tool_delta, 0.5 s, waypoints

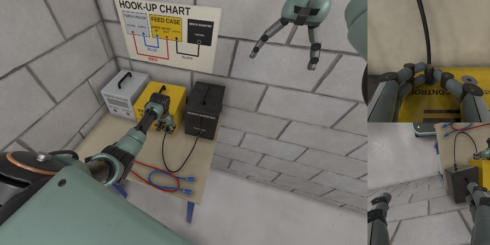R 267 231 424, 0 100 -1, -88 0 47, 126, tips 0 -75 146, 12 74 147, -12 74 147. L -93 721 552, 4 99 11, -94 0 34, 12, tips 0 17 145, 12 -13 147, -12 -12 146. Base. Camera 1603, 0 77 64, 100 0 0

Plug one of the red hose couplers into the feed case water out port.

R500500500500500500500 L501500501499500500515t500507500i500491500m500492500 B500500500
